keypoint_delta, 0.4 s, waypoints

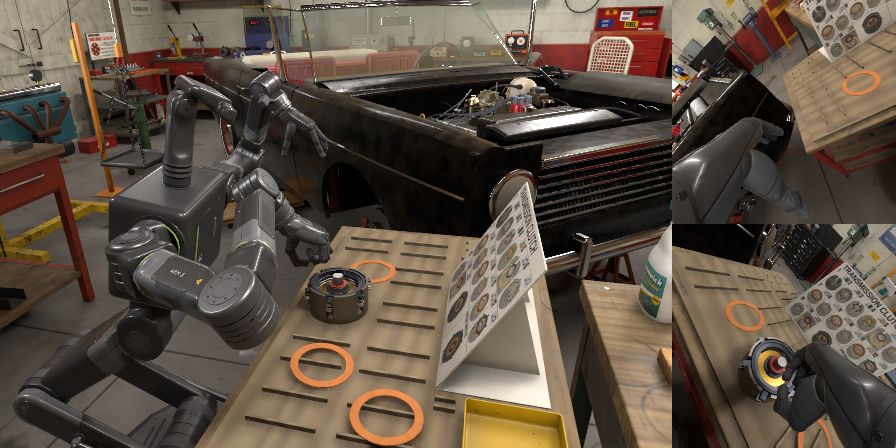R -69 514 950, 0 100 0, 97 0 25, 0, tips 18 36 107, 19 58 108, 6 43 74, -10 40 66, -21 39 60. L -110 390 1446, 0 100 0, -99 0 11, 96, tips 15 12 123, 21 -106 124, 4 -106 125, -13 -107 122, -28 -104 102. Base. Camera 642, -1 40 92, 100 3 0

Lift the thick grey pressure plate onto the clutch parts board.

R500501501434500482566500517t499459518i501543518m499537549r500500500l500500499 L500500500501500501501500501 B500500500
